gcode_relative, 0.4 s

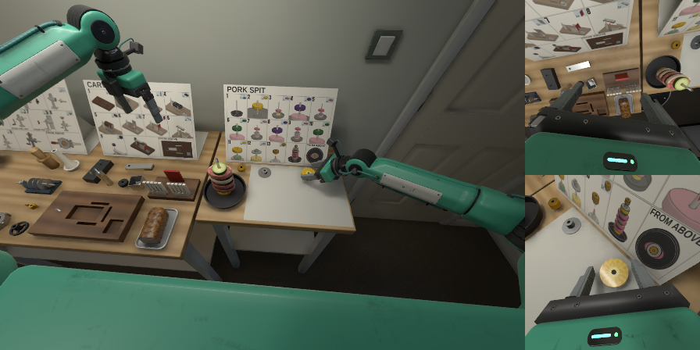R 629 -141 31, 39 59 -71, 83 -55 0, 69. L 600 403 283, 0 0 -100, -33 -94 0, 110. Base. Head 5 52. Camera 131 7 622, 62 5 -79, 8 -100 0

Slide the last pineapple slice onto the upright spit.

T1 G91 G1 X0.3 Y0.2 Z-13.2
